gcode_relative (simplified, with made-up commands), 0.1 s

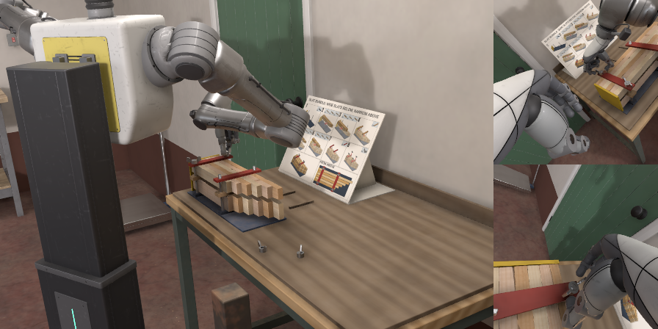R 601 75 144, 0 -1 -100, 93 36 0, 21, tips 15 25 122, 17 77 123, 7 47 80, -11 43 71. L 522 339 314, -7 -7 -99, -66 75 0, 40, tips 14 -23 135, 24 -79 136, 6 -79 135, -11 -79 132. Base. Camera -938 -1058 716, 78 54 -31, 54 -84 -8

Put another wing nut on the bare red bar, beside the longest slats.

T1 G91 G1 X0.4 Y-0.2 Z10.1 A0.0 B0.0 C0.0 S24.6
T2 G91 G1 X0.0 Y0.0 Z0.0 A0.0 B0.0 C0.0 S40.3
